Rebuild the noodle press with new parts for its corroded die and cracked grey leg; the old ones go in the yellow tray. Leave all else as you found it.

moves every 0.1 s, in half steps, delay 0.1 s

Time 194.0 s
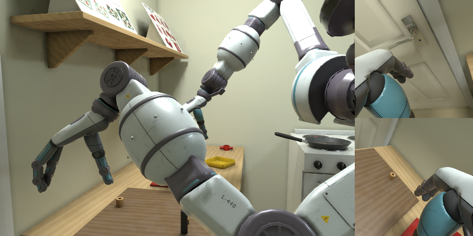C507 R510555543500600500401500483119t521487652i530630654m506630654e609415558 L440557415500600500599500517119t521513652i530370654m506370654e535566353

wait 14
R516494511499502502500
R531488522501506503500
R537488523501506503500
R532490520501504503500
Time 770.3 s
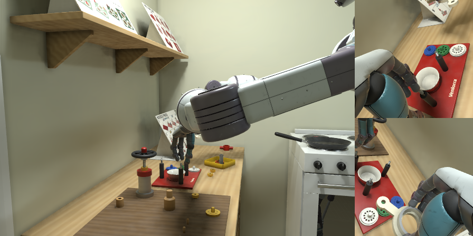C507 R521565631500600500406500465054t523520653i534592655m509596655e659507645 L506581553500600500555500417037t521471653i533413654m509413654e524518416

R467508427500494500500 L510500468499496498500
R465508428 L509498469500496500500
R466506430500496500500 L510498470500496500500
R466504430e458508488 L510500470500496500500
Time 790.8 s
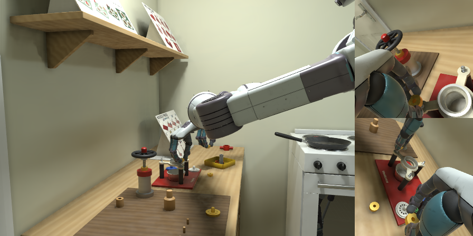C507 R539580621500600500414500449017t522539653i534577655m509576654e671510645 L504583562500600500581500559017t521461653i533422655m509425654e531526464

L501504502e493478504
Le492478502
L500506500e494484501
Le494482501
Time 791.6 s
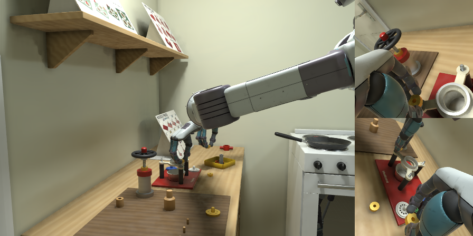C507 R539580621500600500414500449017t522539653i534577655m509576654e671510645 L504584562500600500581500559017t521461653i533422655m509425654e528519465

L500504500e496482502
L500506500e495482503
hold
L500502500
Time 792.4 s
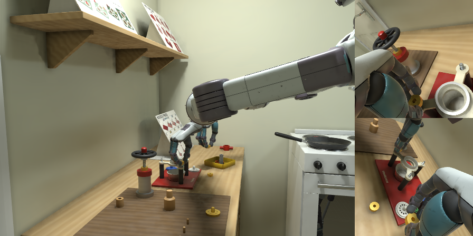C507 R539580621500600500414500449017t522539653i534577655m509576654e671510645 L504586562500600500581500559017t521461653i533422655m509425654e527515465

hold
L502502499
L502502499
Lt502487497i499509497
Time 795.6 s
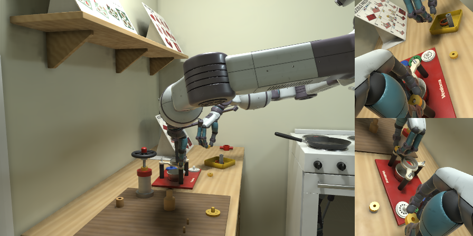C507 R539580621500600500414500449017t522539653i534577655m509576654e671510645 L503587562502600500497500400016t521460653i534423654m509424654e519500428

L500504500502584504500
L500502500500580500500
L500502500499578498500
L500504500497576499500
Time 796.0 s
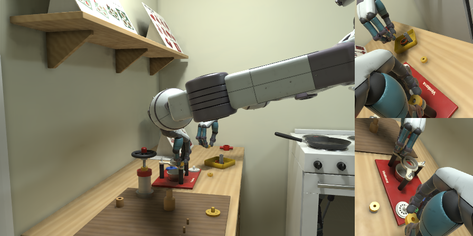C507 R539580621500600500414500449017t522539653i534577655m509576654e671510645 L503587562500600501441501419016t522460653i534423654m509425654e521511438

L501504502498576501500
L501502502496572502500
L502502499496558500500
L502502499496540500500
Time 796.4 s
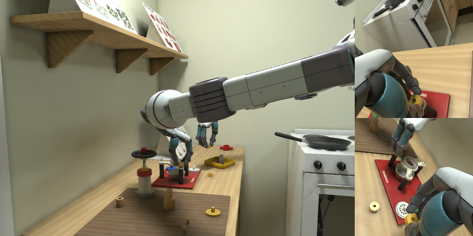C507 R539580621500600500414500449017t522539653i534577655m509576654e671510645 L503587562500600502407501464016t522461653i534423654m509425654e525513459

Rt500512496i499492497m500495498 L502502499496520500500
hold
hold
L501502497498500501500
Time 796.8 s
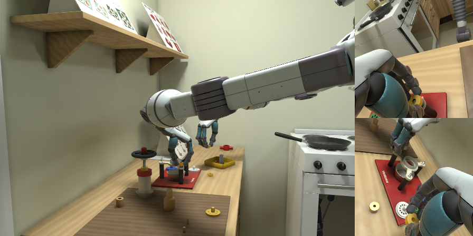C507 R539580621500600500414500449017t521539653i534577654m509576654e671510645 L503587562501600501404501472016t523461654i534423654m509425654e526513463

hold
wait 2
Lt500490497i499506498m500503498
Lt500497499i500502499m500501499
Lt500501500i500499500m500499500
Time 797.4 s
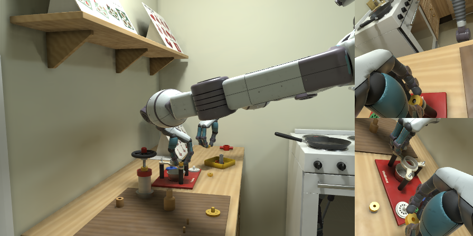C507 R539580621500600500414500449017t521539653i534576654m509576654e671510645 L503587562500600501404501472017t522462653i534423654m509425654e526513463

L499502498
Li500499500m500499500
Lt500501500i500499500m500499500
Lt500503500i500497500m500497500
Lt500507499i500492500m500492500
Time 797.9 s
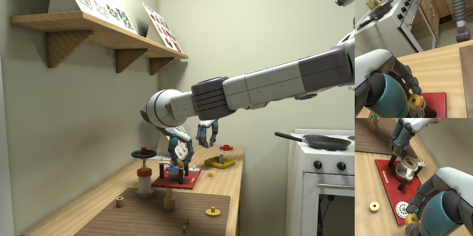C507 R539580621500600500414500449017t521539653i534576654m509576654e671510645 L503587562500600500404501472021t522464654i534421654m509423654e526513463

Rt502513497i498493498 Lt500505500m500491501
Lt499503500i500497501
Lt499500500i499501500m500499500
hold
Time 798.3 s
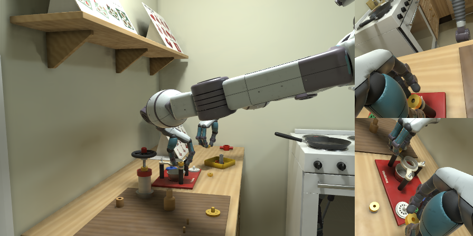C507 R539580621500600500414500449017t521539653i534577654m509576654e671510645 L503587562500600500404500472034t522469653i534414654m509415654e526513463

Li500501500
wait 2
L502500499
L501498497498496501500
L501500497498478501500
L499500498500454500500
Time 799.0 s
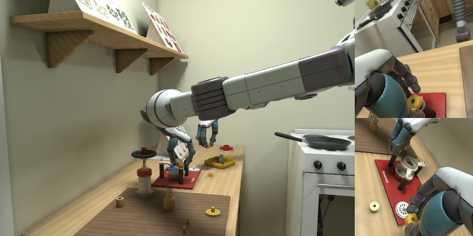C507 R539580621500600500414500449017t521539653i533577654m509576654e671510645 L503587562500600500405500470033t521469653i534416655m509415654e526513461

L500502496500428500500e481508406
L500500496500412500500e481502388
L500498496503408501500e483494387
L502500499504410500500e481462402
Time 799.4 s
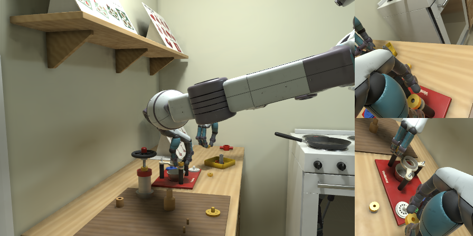C507 R539580621500600500414500449017t521539653i533577654m509576654e671510645 L503587561499600498434498425033t521469653i534416655m509415654e522513441

L503498501504422500500e479422432
L503496501504436500500e482404460
L502500499504442500500e488416477
L501504497503446501500e491432487
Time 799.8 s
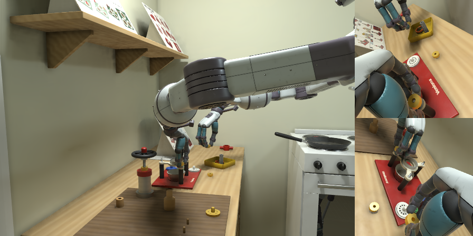C507 R539579621500600500414500449017t521539653i533577654m509576654e671510645 L503587562500600498482498402032t521469653i534416655m509415654e518496432

L501500497503452501500e495438498
L502500499502456499500e496432513
L500496500500458500500e499442516
L502502499500458500500e499476507
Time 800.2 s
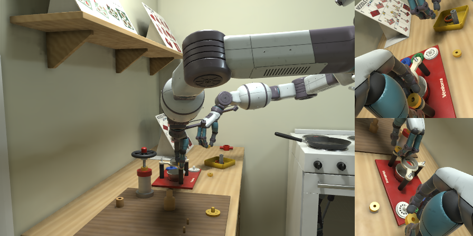C507 R539579621500600500414500449017t521539653i533577654m509576654e671510645 L503587561500600500517499401032t521469653i534416655m509416654e517483434

L500500500501452502500
L502502499501446502500
L501500502501442502500
L499500503498432501500e502534517
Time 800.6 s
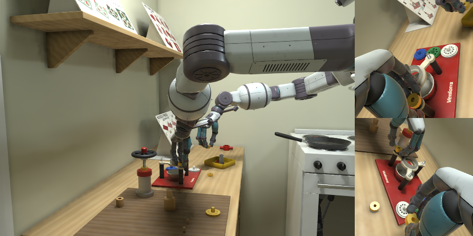C507 R539580621500600500414500449017t521539653i533577654m509576654e671510645 L504587561501600500546500411032t521469653i534416655m509416654e517485433

L499500503498418501500e504532538
L501500502499408503500e506532555
L502500504499404503500e510534573
L503502501496404502500e514534585
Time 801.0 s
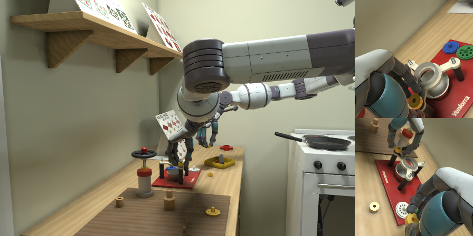C507 R539580621500600500414500449017t521539653i533577654m509576654e671510645 L503587562501600501591500459032t521469653i534416655m509416654e519494443

L500500500496404502500e518532592
L503504501496404502500e523536594
L503502501496404500500e528540594
L503500501496418500500e528534580
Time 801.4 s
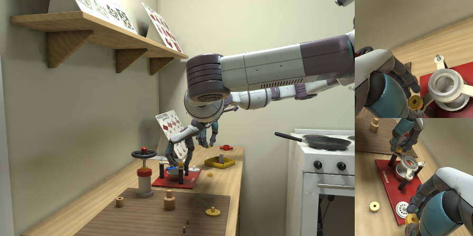C507 R539580621500600500414500449017t521539653i533577654m509576654e671510645 L503587562500600502596499527032t521469653i534416655m509416654e523502460

L503502501496440500500
L502502499496466500500
L504502498
L504502498497498499500
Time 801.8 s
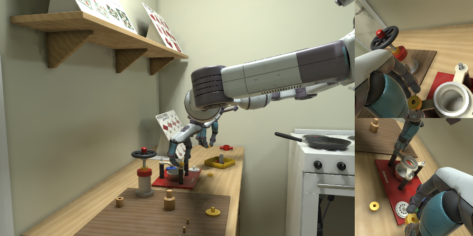C507 R539580621500600500414500449017t521539653i533577654m509576654e671510645 L503587562500600501580500560032t521469653i534416655m509416654e526506467

L502500499
hold
hold
Lm500499500
Lt500496500i500504500m500503500
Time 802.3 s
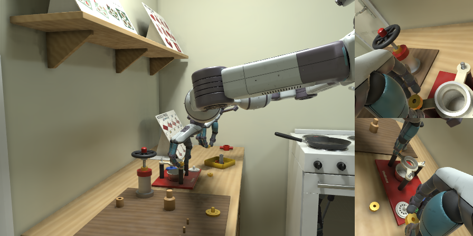C507 R539580621500600500414500449017t521539653i533577654m509576654e671510645 L504587562500600500579500561032t521469653i534416655m509415654e526506468

Lt500495500i500505500m500504500
Li500505500
Lt500496500i500505500m500504500
Lt500501500i500505500m500504501
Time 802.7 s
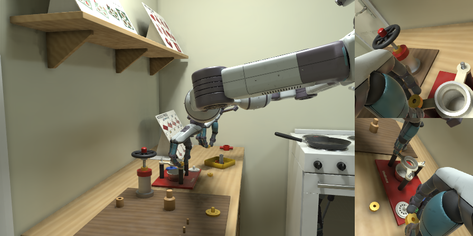C507 R539580621500600500414500449017t521539653i533577654m509576654e671510645 L504587562500600500579500561023t521465653i534422655m509420654e526506468

Li500506500m500504501
L500500500500512500500i499500500m500505500
L500500500500534500500m500506500
L502500499500556500500m500506500e481472454
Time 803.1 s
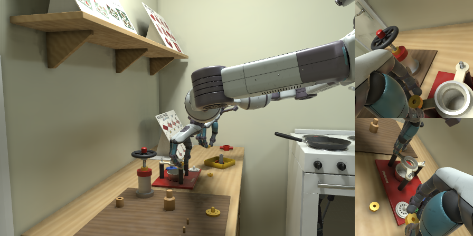C507 R539580621500600500414500449017t521539653i533577654m509576654e671510645 L503587562500600499586500552022t521466653i534422655m509425655e525505465

L501500497500574500500t500496499i500505499m500501499e476464436
L502500499502584499500t501490498i500508498m500502498e475462425
L502500499501588497500t501486497i499510497m500504497e479468419
L502500499501588497500t501487497i498510497m500505497e482470417
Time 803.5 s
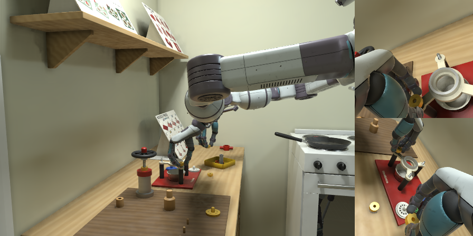C507 R539580621500600500414500449017t521539653i533577654m509576654e671510645 L503587561499600498600500496017t522462653i534423655m509427654e520497452

L502500499504586498500i498511497m500506497e486472420
L502500499504586498500e488474423
L502500499503588496500e492474432
L502500499503586496500e495470446
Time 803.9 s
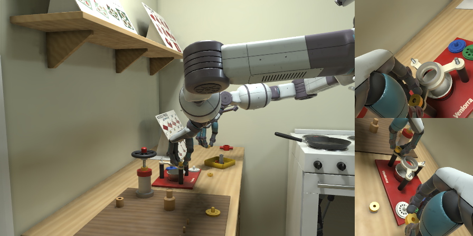C507 R539580621500600500414500449017t521539653i533577654m509576654e671510645 L503587562499600498582500443016t522462653i535423655m509427654e518492440

L504500498503582496500e497458468
L504500498501572497500e497442495
L504500498501556497500e498446510
L504500498500544496500e500460513
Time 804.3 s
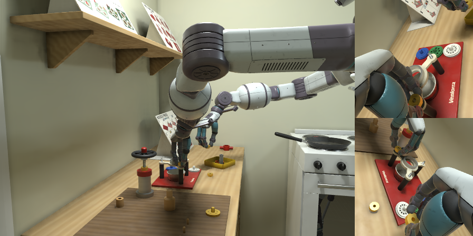C507 R539580621500600500414500449017t521539653i533577654m509576654e671510645 L503587562498600499539500408016t521461653i535423655m509426654e517483434

L503500496500538496500e501478511
L503500496501538497500e500506500
L504500498501540497500e500550482
L504500498499540498500e502586472
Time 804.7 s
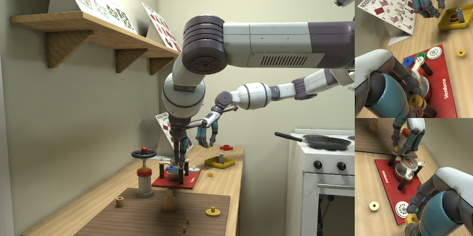C507 R539580621500600500414500449017t521539653i533577654m509576654e671510645 L503587562499600500507500400016t521461653i535424655m509426654e517482435

L503500496499542498500e505598475
L503500496499544498500e509598487
L504500498499554498500e514606502
L503500496499564498500e520608526
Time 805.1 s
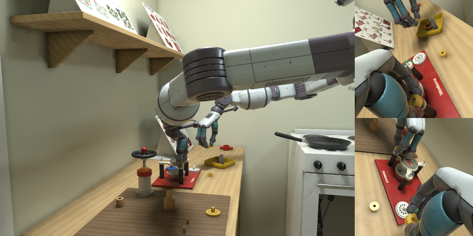C507 R539580621500600500414500449017t521539653i533577654m509576654e671510645 L503587562498600500473499404016t521462653i535424655m509426654e519502432

L503500496498574496500e520578553
L503500496498582496500e516538579
L503500496496586497500t503489497m500506498e514512598
L503500496497586499500e517498608
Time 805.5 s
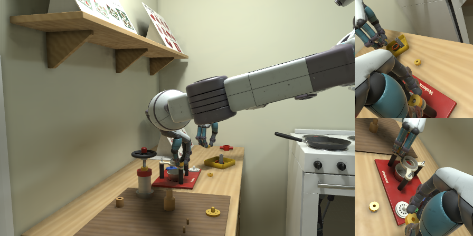C507 R539580621500600500414500449017t521539653i533577654m509576654e671510645 L503587562499600501430500429016t521462653i535424655m509426654e522513442

L501500497497576499500e518492601
L500500496496556500500e515490578
L502500495496532500500e510494546
L500498496
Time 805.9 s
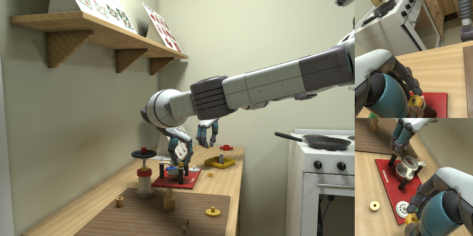C507 R539580621500600500414500449017t521539653i533577654m509576654e671510645 L503587562500600501405500470016t521462653i534425655m509427654e525513461

hold
L499498494498500501500t504487497
Rm500494497
hold
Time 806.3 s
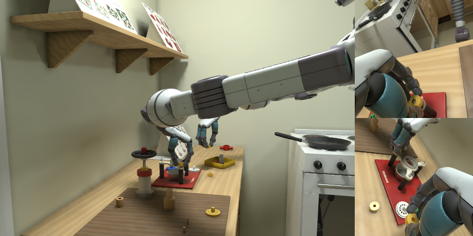C507 R539580621500600500414500449017t521539653i533577654m509575654e671510645 L503587562500600500404500473016t521462653i534425655m509427654e526512464

hold
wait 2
Lt503490498i498507498m500504499
Lt501497499i499503499m500501499
Lt500501500i500499500m500500499
